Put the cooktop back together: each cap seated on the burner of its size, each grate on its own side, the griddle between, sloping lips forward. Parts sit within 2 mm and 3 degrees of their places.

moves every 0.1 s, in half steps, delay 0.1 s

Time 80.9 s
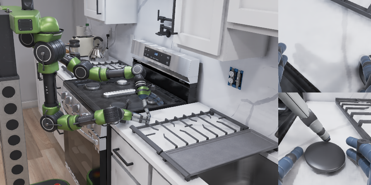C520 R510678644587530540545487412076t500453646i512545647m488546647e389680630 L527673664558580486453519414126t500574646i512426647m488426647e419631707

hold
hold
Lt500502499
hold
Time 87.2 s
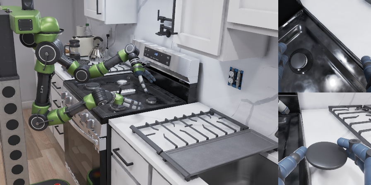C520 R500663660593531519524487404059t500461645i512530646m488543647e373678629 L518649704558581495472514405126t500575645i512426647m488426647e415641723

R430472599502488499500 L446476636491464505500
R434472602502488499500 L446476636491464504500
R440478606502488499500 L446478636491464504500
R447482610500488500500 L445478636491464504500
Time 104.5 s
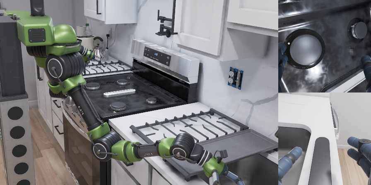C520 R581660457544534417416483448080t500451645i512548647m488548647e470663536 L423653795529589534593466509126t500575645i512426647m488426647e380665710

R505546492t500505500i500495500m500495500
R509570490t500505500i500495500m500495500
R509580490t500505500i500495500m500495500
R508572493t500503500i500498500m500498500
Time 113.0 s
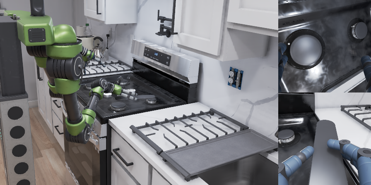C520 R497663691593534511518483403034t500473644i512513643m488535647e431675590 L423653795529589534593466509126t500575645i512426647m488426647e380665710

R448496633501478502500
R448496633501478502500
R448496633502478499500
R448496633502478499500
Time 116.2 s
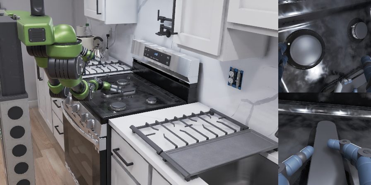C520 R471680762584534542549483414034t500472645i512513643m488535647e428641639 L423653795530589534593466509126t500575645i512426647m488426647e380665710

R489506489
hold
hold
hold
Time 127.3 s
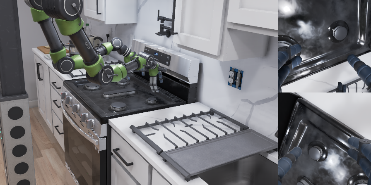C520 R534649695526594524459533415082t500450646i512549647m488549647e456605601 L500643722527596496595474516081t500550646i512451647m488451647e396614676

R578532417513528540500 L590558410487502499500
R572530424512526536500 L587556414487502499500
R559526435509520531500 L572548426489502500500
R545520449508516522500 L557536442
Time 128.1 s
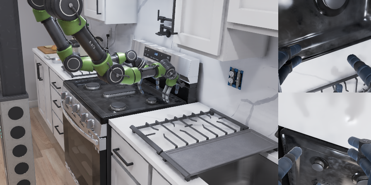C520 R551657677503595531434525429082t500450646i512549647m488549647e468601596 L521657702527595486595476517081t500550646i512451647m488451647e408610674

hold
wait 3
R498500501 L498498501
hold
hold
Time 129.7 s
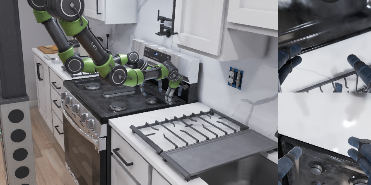C520 R556657667503595530434525429082t500450646i512549647m488549647e473601587 L525657692527595486595475517081t500550646i512451647m488451647e412610665

B495442500
B495438500
B495435500
B494434500
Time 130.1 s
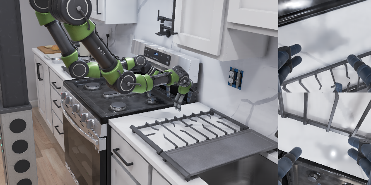C520 R566657644503595531434525429082t500450646i512549647m488549647e482601565 L535657668527595486595475517081t500550646i512451647m488451647e422610644

B494436500
B494439500
B495443500
B495449500
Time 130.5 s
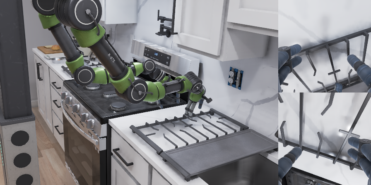C520 R577657619503595531434525429082t500450646i512549647m488549647e493601540 L546657643527595486595475517081t500550646i512451647m488451647e432610619

L497500503 B496457500
B497466500
B498476500
B499487500
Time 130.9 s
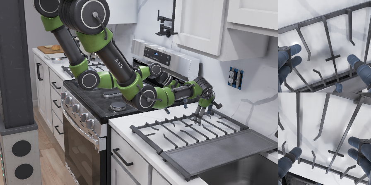C520 R584657603502595531434525429082t500450646i512549647m488549647e501601523 L554657627527595486595476517081t500550646i512451647m488451647e440610601

hold
hold
hold
hold
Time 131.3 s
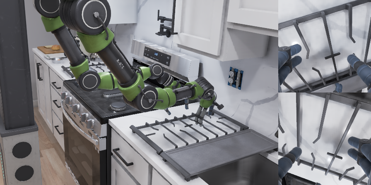C520 R585657602503595531434525429082t500450646i512549647m488549647e502601520 L554657626527595486595475517081t500550646i512451647m488451647e442610598

hold
hold
R502520493 L500520494
R502542493 L500542494
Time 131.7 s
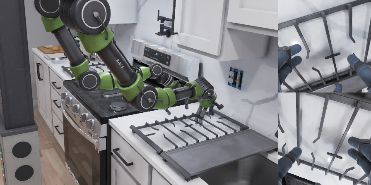C520 R585657601503595531434525429082t500450646i512549647m488549647e502601520 L554657626527595486595475517081t500550646i512451647m488451647e441610598

R502558493 L500558494
R500560494 L500560494
R500558494 L500558494
R498554494 L499554496
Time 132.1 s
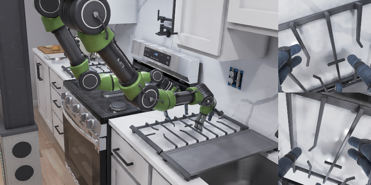C520 R585666601502595531434525429082t500450646i512549647m488549647e503600520 L554666625527595486595476517081t500550646i512451647m488451647e442610598

R498552494 L499552496
R499562496 L499560498
R503546503 L505540502
hold
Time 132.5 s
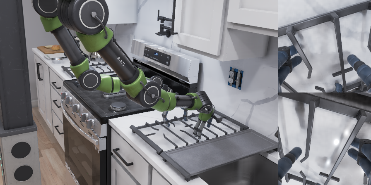C520 R585674600502595530434524429082t500450646i512549647m488549647e506597522 L554674625527595486596476517081t500550646i512451647m488451647e443609598

R495502498
hold
R492502497502498499500
R495502498
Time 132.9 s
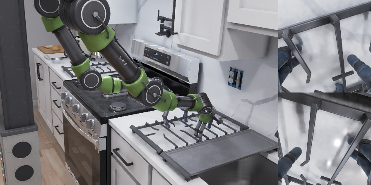C520 R586675600503595530434525429081t500450646i512547647m488549647e507596523 L554675625527595486595476517080t500550646i512453647m488451647e444609599

Li500498500
Li500497500
Ri500502501
Rt500508500i500491501m500492500 Lt500492500i500508500m500508500
Rt500512500i500488500m500489500 Lt500488500i500512500m500511500
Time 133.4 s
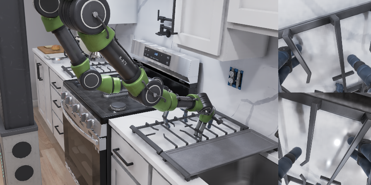C520 R586675600502595531434525429081t500450646i512548647m488549647e507596523 L554675625527595486595476517080t500550646i512453647m488452647e444609599

Rm500489500 Lt500488500m500511500
Rt500512500i500488500m500488500 Lt500488500i500512500m500512500
Rt500499500i500488500m500488500 Lt500502500i500512500m500512500
R495496498i500489500m500488500 Lt500499500i500501500m500508500
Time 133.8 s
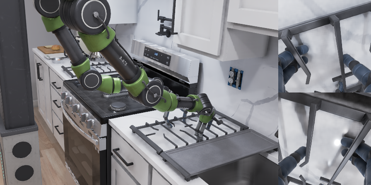C520 R586676600502595531434525429057t500462646i512536647m488536647e507596522 L555676625527595486595476517056t500538646i512465647m488465647e443609599

Rt500509498i500494499m500496499 Lt500490498i500506499m500504499
Rt500523495i500491498m500492497 Lt500477495i500511497m500508497
Rt500531492i500487497m500489496 Lt500471492i500517496m500513496
Rt500527492i500485496m500488496 Lm500513496
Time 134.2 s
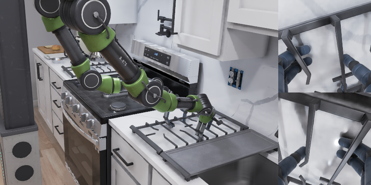C520 R586676601502595531434525429050t500463645i512533646m488528646e507597522 L555676625527595486595476518051t500537645i512467646m488471646e443609598

Rt500527492i500479495m500485496 Lt500473492i500520496m500515496
Rt500526493i500479496 Lt500474493
Ri500481497m500487497
Li500518497m500513497
hold
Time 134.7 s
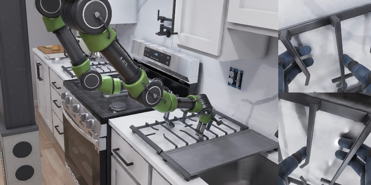C520 R586676601503595531434525430046t500465645i512531645m488525645e506597522 L555676625527595486595475518047t500536645i512469645m488474645e443609598

hold
R490468495 L492470495
R484448491 L484448491
R460436479 L462438478
R440432465 L440434465
R424446456 L424450458
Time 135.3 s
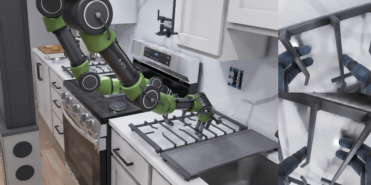C520 R584673600502595531433525430046t500466645i512532645m488526645e502601519 L553673624527595486595476519047t500535645i512468645m488473645e440611597

R425444455 L425450460
R450454470 L450460474
L474470488
hold
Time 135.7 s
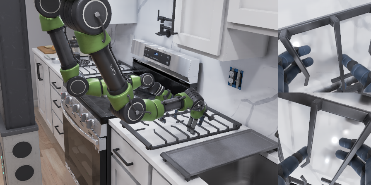C520 R572667593503595531433525430046t500466645i512533645m488526645e490610511 L542667618527595486595475519047t500535645i512468645m488473645e428615592

hold
hold
hold
B500502500
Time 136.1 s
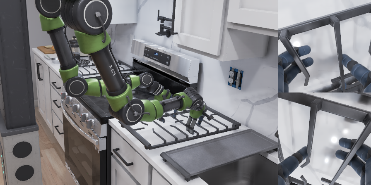C520 R572667593502595531433524430046t500466645i512533645m488526645e489610510 L542667618527595486595476519047t500535645i512468645m488473645e427615592

B500508500
B499516500
B499524501
L495488508 B499531501
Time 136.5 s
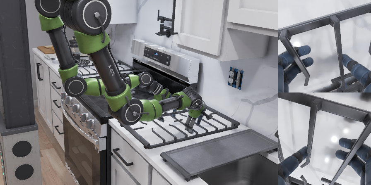C520 R571666595502595531433525430046t500466645i512533645m488526645e487610513 L540666619527595487595476518047t500535645i512468645m488473645e425615594

B499539501
B498546501
B498552501
B498557501
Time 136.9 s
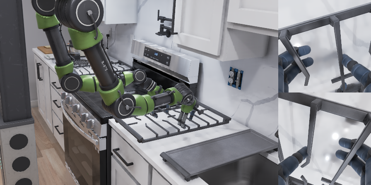C520 R563666610503595531434525429046t500466645i512533645m488526645e480610527 L532666634527595486595476519047t500535645i512468645m488473645e417615608

B498561501
B497564502
B497567502
B498569502
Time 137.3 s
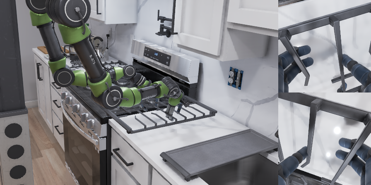C520 R549666632503595531434525429046t500466645i512533645m488526645e466610549 L518666656527595486595476519047t500535645i512468645m488473645e404615630

B498569501
B497569501
B497567501
B498564502
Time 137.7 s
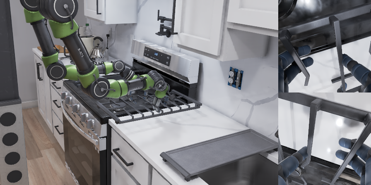C520 R533666658502595531434525429046t500466645i512533645m488526645e451610574 L502666682527595486595476520047t500535645i512468645m488473645e388615655

B498560502
B498556501
B498551501
B498545501
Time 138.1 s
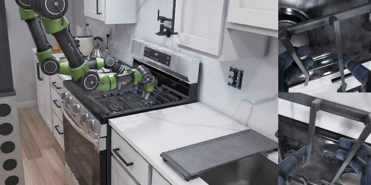C520 R519666681502595531435525429046t500466645i512533645m488526645e438610597 L488666705528595486595475520047t500535645i512468645m488473645e374615677

B499538501
B499531500
B499523500
B499514500
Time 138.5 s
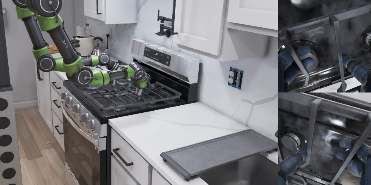C520 R510666696503595531435525429046t500466645i512533645m488526645e429610611 L479666720528595486595475520047t500535645i512468645m488473645e366615691

B500506501
hold
hold
hold
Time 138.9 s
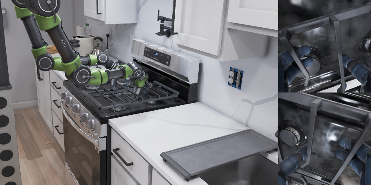C520 R508666699502595531435525428046t500466645i512533645m488526645e427610615 L477666723528595487595475520047t500535645i512468645m488473645e363615695

hold
hold
R515484501502502499500 L514488503502500499500
R537490501 L536492506502502499500
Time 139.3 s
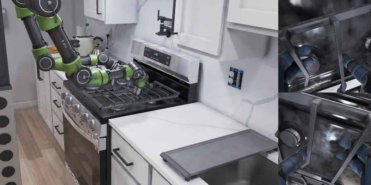C520 R509666699502595531435525429046t500466645i512533645m488526645e427610615 L478666723528595487595475520047t500535645i512468645m488473645e364615695

R547500499 L547502506
R542510499502500499500 L542512503502504499500
R525518497 L524520502
R509518496502498499500 L506520500
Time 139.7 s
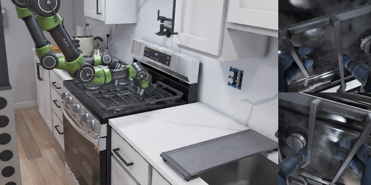C520 R515668700503595532433526430046t500466645i512533645m488527645e432607617 L484668724528595488595475520047t500535645i512468645m488473645e370613697

R496508495 L496510500
hold
hold
hold
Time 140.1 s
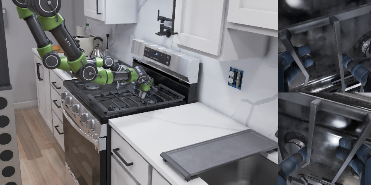C520 R517673700503595532433526430046t500466645i512533645m488527645e434606618 L486672724528595488595475520047t500535645i512468645m488473645e371613697

hold
hold
R498490494 L497492497
R500494494 L496496495
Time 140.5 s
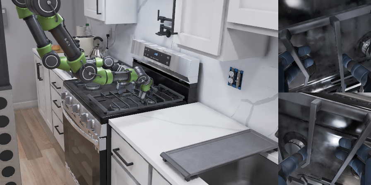C520 R517673700504595532433526431046t500466645i512533645m488527645e434606618 L486673724528595488595475520047t500534645i512468645m488473645e372613697

R500498494 L496500495
R498498494 L497500497
R498494494 L495496498
L495492498
